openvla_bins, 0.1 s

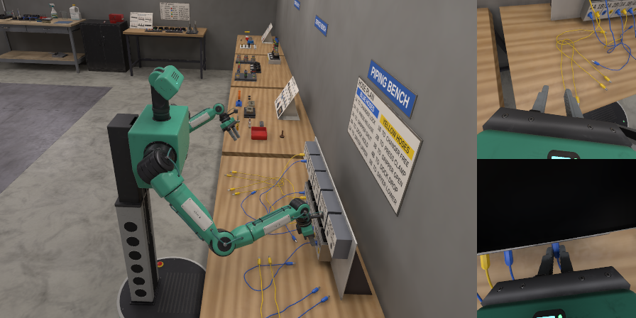R 342 382 1605, 37 81 45, -2 49 -87, 14. L -12 -135 2178, 52 84 16, -45 43 -79, 33. Base. Camera 1184, 3 -87 -50

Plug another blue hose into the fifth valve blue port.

128 128 128 128 128 128 75 128 128 128 128 128 128 76 128 128 128
